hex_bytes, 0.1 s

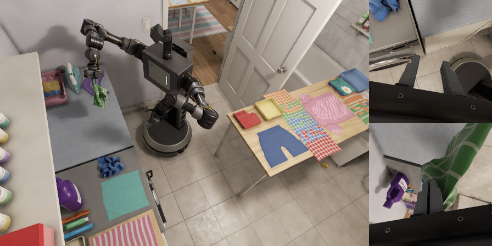R -490 1063 960, 0 84 -54, 69 39 60, 2. L -129 1167 775, -50 87 -5, 6 9 99, 38. Base. Camera 2238, 8 83 56, 100 -9 0

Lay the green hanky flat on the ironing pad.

71F79B7A68087CE7F4F90800800800800800800A6F800800800
